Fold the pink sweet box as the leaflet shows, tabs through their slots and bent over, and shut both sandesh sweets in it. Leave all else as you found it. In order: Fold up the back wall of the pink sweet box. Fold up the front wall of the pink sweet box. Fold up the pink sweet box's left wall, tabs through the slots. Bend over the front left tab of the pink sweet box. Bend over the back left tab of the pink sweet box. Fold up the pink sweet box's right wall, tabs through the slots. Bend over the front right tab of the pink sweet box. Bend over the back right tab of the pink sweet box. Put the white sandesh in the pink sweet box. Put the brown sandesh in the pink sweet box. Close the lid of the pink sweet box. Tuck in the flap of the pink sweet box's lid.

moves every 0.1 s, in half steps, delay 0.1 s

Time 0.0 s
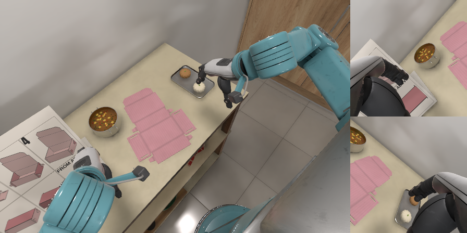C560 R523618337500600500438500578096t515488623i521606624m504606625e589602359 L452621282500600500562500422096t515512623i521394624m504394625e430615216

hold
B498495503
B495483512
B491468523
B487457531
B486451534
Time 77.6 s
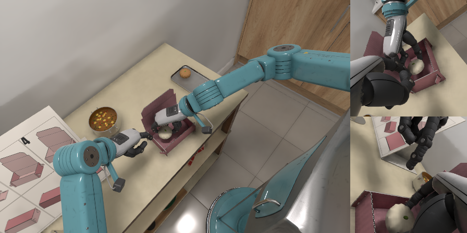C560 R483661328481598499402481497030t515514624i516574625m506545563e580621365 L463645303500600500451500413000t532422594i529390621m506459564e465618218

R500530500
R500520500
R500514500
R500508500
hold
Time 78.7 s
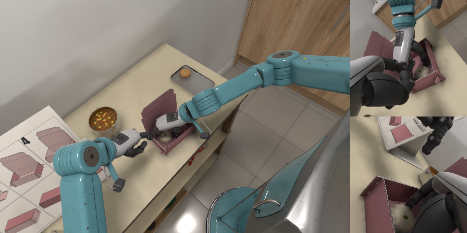C560 R483669328481598499402481496032t515514624i515576625m506545563e581625363 L463645303500600500451500413000t532422594i529390621m506459564e465618218

hold
Rt500496500
hold
Rt500495500
hold
R502492500t500495501
R502472500t500494501
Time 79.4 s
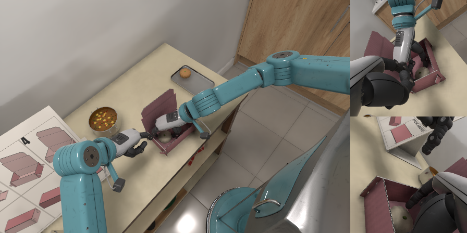C560 R482669328481598499402481496033t515513624i515577625m506545563e581625363 L463645303500600500451500413000t532422594i529390621m506459564e465618218

R506446502t500499500i500502500m500499502e497472518
R516430505t500504500m500499506
R531436516502498494500t500505500i500502500m500498507
R548458527503496488500t500504500m500499507
R563478542505494484500i500501500m500500505
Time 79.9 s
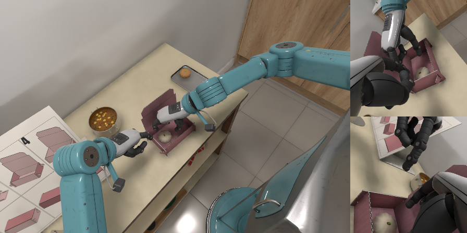C560 R486656329482598500402482496035t515511625i515579625m506543568e582618368 L463645303500600500451500413000t532422594i529390621m506459564e465618218

R580490555507494481500m500501504
R586494562507496479500
R584496562505496480500
R570496563503494484500e564466530
R553498567e560470522
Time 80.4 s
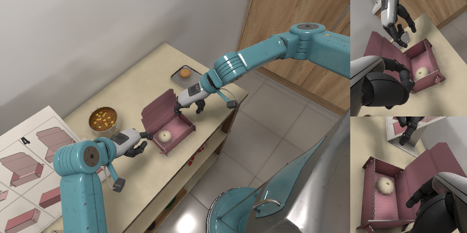C560 R507652344497600505400498491034t515513624i515580625m506544574e596610378 L463645303500600500451500413000t532422594i529390621m506459564e465618218

R528500580500496498500
R505500596498496502500
R491502601496498502500
R489502599496498502500
R488504595
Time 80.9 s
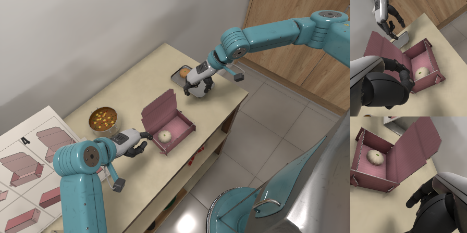C560 R513652366499600504401500487034t515513624i515580625m506544574e608605382 L463645303500600500451500413000t532422594i529390621m506459564e465618218

R486506593498498500500
R482512591498498500500
R478514592498498502500
R474516592
R470518592500498500500
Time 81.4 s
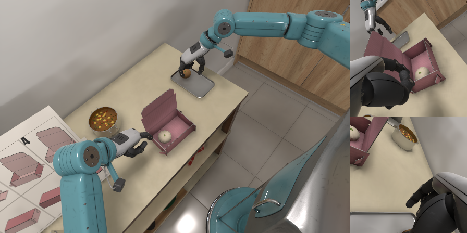C560 R508654391498600500401498485034t515513624i515580625m506544574e602605381 L463645303500600500451500413000t532422594i529390621m506459564e465618218

R475516572500498500500
R488508535
hold
hold
hold
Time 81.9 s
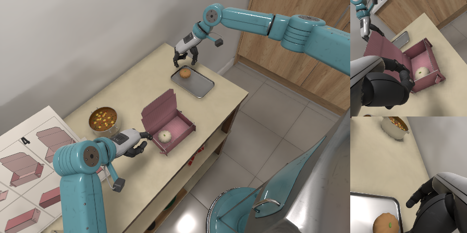C560 R504657405498600500401498484034t515513624i515580625m506544574e591605378 L463645303500600500451500413000t532422594i529390621m506459564e465618218

R498526500500494500500t500498500i500502500
R496548502500490500500
R498548502500492500500i500502500
R500536500
R500528500
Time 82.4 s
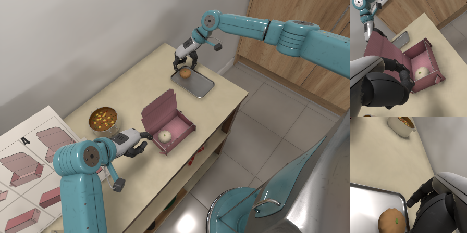C560 R503664405498600500402498479036t515512624i515582625m506544574e587608376 L463645303500600500451500413000t532422594i529390621m506459564e465618218

R500522500
R500516500
R500510500
R500504500
R500502500
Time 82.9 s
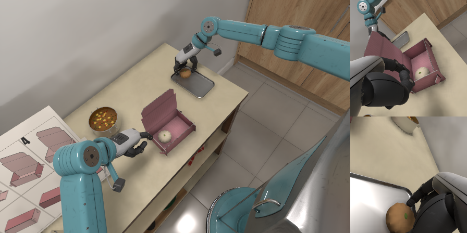C560 R503669405498600500402498479037t515511624i515582625m506544574e585610374 L463645303500600500451500413000t532422594i529390621m506459564e465618218

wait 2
Rt500505500i500495500
hold
Rt500505500i500495500
Rt500504500i500495500
Rt500504500
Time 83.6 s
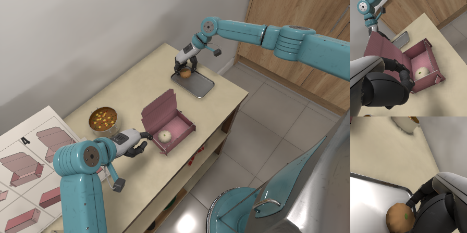C560 R504669405498600500402498479032t515514625i515577625m506544574e585610374 L463645303500600500451500413000t532422594i529390621m506459564e465618218

Rt500500499i500499500
Rt500505500i500496500
Rt501509499i501492499m500500497
Rt501511499i501490498
Rm500500497
Rt501512499i501490499m500500497
Ri501490499m500500497
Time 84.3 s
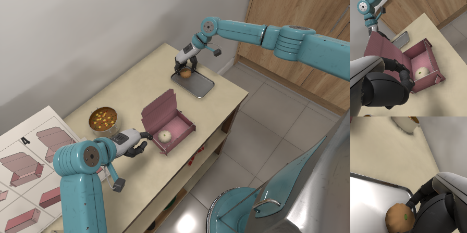C560 R504669405498600500402498479029t515515624i515574625m506544571e585610374 L463645303500600500451500413000t532422594i529390621m506459564e465618218

Rm500500497
Rm500500497
hold
R500480500m500500497
R500444500e515472519
R500428496500500500500
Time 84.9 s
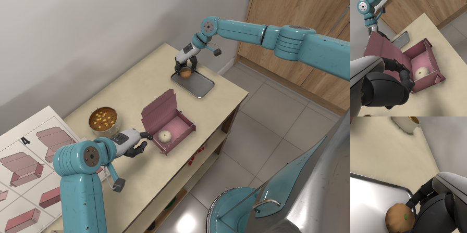C560 R504668405498600500402498479029t515515625i515575626m506544566e586610375 L463645303500600500451500413000t532422594i529390621m506459564e465618218

R503444490502502500500i501489498m500501498
R506464476502504500500
R513476455502504500500
R519482433500504500500
R524486414500504498500
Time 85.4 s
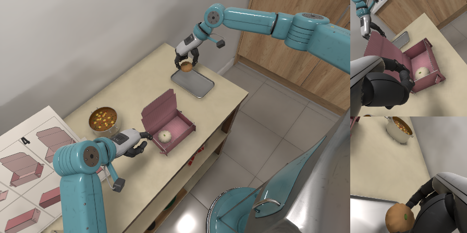C560 R504656402498600501402499481029t515515625i515575625m506545563e595604380 L463645303500600500451500413000t532422594i529390621m506459564e465618218

R523486404502506500500
R523488398502506500500
R521492396500504500500e528494504
R517496401500504498500
R512498409500504498500
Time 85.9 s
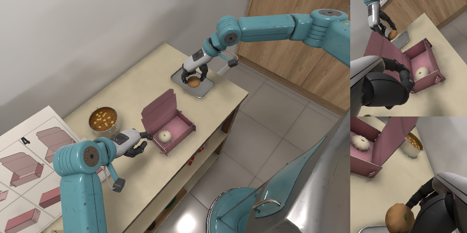C560 R511652375499600504401499486029t515515625i515575625m506545563e607604382 L463645303500600500451500413000t532422594i529390621m506459564e465618218

R506502413500502496500
R500504416502502496500
R494506416502502496500
R493506434502502496500
R496504468
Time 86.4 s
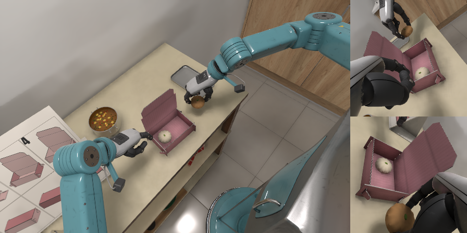C560 R513653352502600505401502489029t515515625i515575625m506545563e603606381 L463645303500600500451500413000t532422594i529390621m506459564e465618218

hold
hold
hold
R460500477502500500500
R423504455506502498500
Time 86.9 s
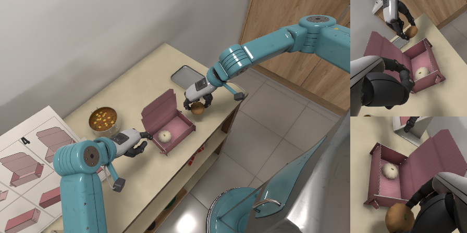C560 R513653348503600506401504489029t515515625i515575625m506545563e600607380 L463645303500600500451500413000t532422594i529390621m506459564e465618218

R416506450510504495500
R433510460510504497500e418498468
R454518475506502500500
R471530488504502500500
R484544495
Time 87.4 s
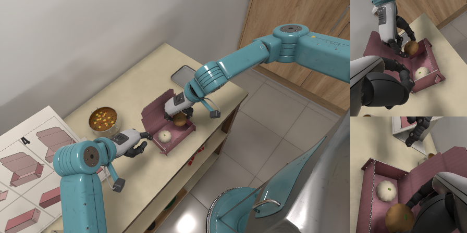C560 R495656338506599512401507492030t515515625i515575625m506545563e579609372 L463645303500600500451500413000t532422594i529390621m506459564e465618218

R490550497
R496544498
R498534500
R500524500
R500516500
